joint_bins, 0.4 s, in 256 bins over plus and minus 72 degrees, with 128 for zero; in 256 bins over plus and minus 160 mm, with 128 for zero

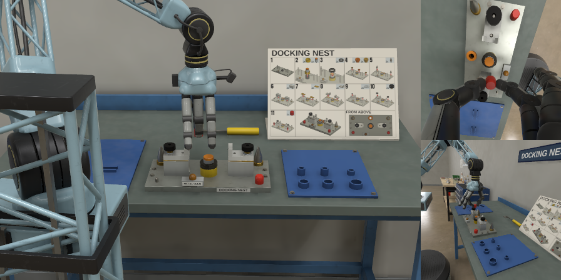R joints -35 38 -79 123 46 58 99, 523 -220 153, 1 0 -100, -98 -20 -1, 16, tips 0 -21 174, 30 94 176, 0 18 177, -30 108 170. Torso joints 479. Base. Camera -911 -462 750, 91 13 -40, 14 -99 -1

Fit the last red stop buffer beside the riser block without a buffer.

106 125 123 145 132 118 134 3 128 128 128 128 128 128 128 128 128 128 128 128 128 128 128 128
